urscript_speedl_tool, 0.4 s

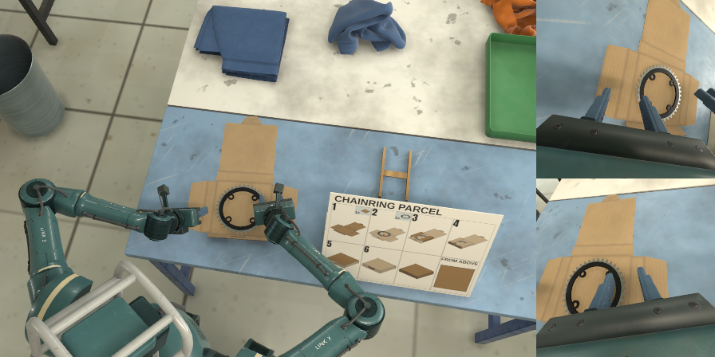R -66 1389 541, -14 71 69, 99 3 17, 41. L -287 1389 506, 29 82 49, 96 -28 -9, 51. Base. Camera 1455, -5 92 40, 100 5 0

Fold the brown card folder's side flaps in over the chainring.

speedl(in_tool([-0.082, 0.109, -0.006, -0.62, 0.12, 0.71]), a=5) # right
rq_move(117) # right
speedl(in_tool([0.025, -0.063, 0.071, 0.38, 0.62, 0.29]), a=5) # left
rq_move(116) # left
set_base([0.000, 0.000, 0.000])
